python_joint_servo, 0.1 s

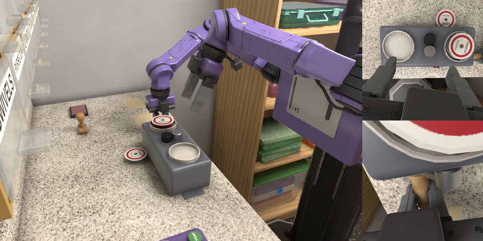R joints 128 50 44 97 87 87 99, 528 -297 907, 1 0 -100, 100 0 1, 23. L joints 119 7 90 81 -49 -107 98, 512 -73 1101, 38 -7 -92, -17 -98 0, 84. Torso joints 675. Camera 810 550 1405, -35 -81 -47, -92 39 1
right.servo_j([2.242, 0.869, 0.765, 1.692, 1.514, 1.522, 1.721])
right.gripper.move(0.023)
left.servo_j([2.080, 0.129, 1.573, 1.412, -0.849, -1.868, 1.718])
left.gripper.move(0.084)
torso.move(0.675)

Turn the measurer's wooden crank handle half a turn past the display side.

right.servo_j([2.319, 0.912, 0.751, 1.762, 1.501, 1.575, 1.721])
right.gripper.move(0.020)
left.servo_j([2.082, 0.130, 1.573, 1.416, -0.849, -1.868, 1.721])
